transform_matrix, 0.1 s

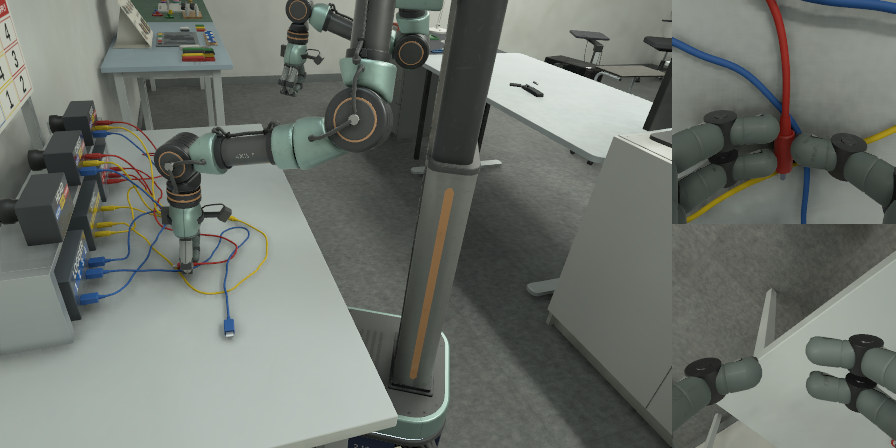R 350 -272 168, 8 1 -100, 14 99 2, 24, tips 0 -21 129, 12 20 130, -12 20 131. L 377 371 5, 6 2 -100, -40 92 0, 6, tips 0 13 128, 12 -11 129, -12 -11 130. Base. Camera -32 1042 580, 15 -83 -53, -98 -20 5
right matrix: -0.987 0.136 0.081 0.350 0.137 0.991 0.006 -0.272 -0.080 0.017 -0.997 0.168; gripper: 0.024; thumb: 0.000 -0.021 0.129; index: 0.012 0.020 0.130; middle: -0.012 0.020 0.131
left matrix: -0.916 -0.398 0.056 0.377 -0.397 0.917 0.022 0.371 -0.060 -0.002 -0.998 0.005; gripper: 0.006; thumb: 0.000 0.013 0.128; index: 0.012 -0.011 0.129; middle: -0.012 -0.011 0.130
base: 0.000 0.000 0.000

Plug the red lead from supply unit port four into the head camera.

right matrix: -0.987 0.136 0.081 0.350 0.137 0.990 0.007 -0.272 -0.079 0.018 -0.997 0.168; thumb: 0.000 -0.022 0.129; middle: -0.012 0.021 0.131
left matrix: -0.939 -0.339 0.056 0.380 -0.338 0.941 0.018 0.362 -0.058 -0.002 -0.998 0.005; gripper: 0.010; thumb: 0.000 0.014 0.129; index: 0.012 -0.013 0.130; middle: -0.012 -0.013 0.130
